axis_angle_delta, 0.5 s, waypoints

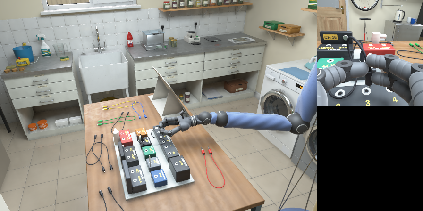R 936 -329 106, 98 -3 -18, -3 -100 0, 0, tips 0 -14 160, 15 3 161, -15 13 161. Base. Camera 1071 733 871, -11 -86 -50, -99 14 -3

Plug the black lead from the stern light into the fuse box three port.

position: 0.0 0.0 -0.1; rotation: 0.08 0.99 0.06 0.2; thumb: 0.0 0.9 -0.6; index: 0.0 -0.5 -0.3; middle: 0.0 -0.7 -0.3
base: 0.0 0.0 0.0
